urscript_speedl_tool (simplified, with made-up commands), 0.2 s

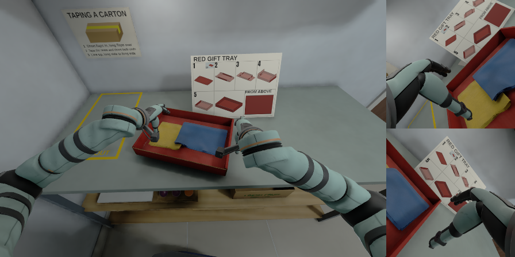R 137 381 314, 5 95 31, 14 -31 94, 81, tips 13 -11 103, 18 88 105, 3 90 106. L -124 382 388, 10 95 30, -31 31 -90, 81, tips 12 11 103, 18 -88 104, 3 -90 106. Base. Head 8 36. Camera 1311, -2 73 68, 100 3 0

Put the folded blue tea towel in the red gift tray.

right: speedl(in_tool([-0.047, 0.009, -0.039, 0.01, 0.01, -0.04]), a=5)
right: rq_move(0)
right: set_thumb([0.000, 0.000, 0.000])
right: set_index([0.000, 0.000, 0.000])
right: set_middle([0.000, 0.000, 0.000])
left: speedl(in_tool([-0.040, -0.014, -0.041, 0.00, 0.00, 0.00]), a=5)
left: rq_move(0)
left: set_thumb([0.000, 0.000, 0.000])
left: set_index([0.000, 0.000, 0.000])
left: set_middle([0.000, 0.000, 0.000])
set_base([0.000, 0.000, 0.00])
set_head([0.00, 0.00])
